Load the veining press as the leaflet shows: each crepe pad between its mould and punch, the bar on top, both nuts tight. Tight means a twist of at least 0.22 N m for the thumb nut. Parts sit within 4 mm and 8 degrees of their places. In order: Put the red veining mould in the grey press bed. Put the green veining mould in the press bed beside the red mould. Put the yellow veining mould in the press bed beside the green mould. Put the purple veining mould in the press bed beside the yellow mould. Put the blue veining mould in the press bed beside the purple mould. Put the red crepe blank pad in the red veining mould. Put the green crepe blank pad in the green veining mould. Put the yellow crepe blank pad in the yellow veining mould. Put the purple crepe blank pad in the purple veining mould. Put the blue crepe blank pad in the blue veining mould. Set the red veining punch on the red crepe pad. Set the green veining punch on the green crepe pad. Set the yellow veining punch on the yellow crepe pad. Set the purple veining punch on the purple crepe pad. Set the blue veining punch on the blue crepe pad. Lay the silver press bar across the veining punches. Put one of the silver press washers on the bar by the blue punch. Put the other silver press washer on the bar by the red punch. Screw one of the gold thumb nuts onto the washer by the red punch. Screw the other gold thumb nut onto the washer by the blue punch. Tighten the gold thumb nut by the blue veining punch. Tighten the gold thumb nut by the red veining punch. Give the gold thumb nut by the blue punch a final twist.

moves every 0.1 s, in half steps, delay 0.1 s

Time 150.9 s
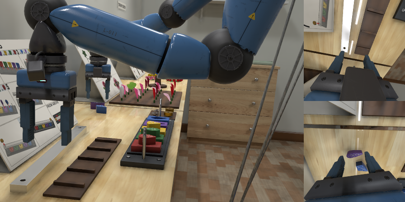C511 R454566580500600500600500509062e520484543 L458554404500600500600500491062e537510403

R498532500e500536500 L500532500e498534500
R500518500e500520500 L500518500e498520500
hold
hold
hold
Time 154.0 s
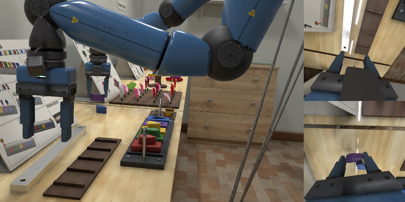C511 R453562580500600500600500509054e520480543 L458550404500600500600500491062e537507403

R503498497
R507496494
R512490489
R518482479
R525478468
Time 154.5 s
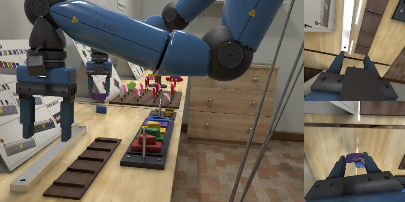C511 R456560577500600500600500509054e525486540 L458550404500600500600500491062e537507403

R534480453500502500500
R541486446500506500500
R544494443500506498500
R546500442498506498500
R546502442498506500500
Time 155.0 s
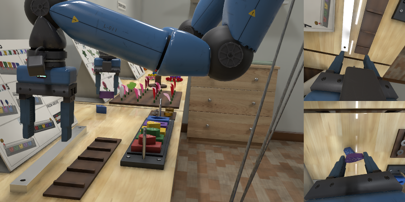C511 R467557563500600500600500505054e539500529 L458550404500600500600500491062e537507403

R544502443500506500500
R545502445500506498500
R544502443500506498500
R542502441500506500500
R543500437500506500500
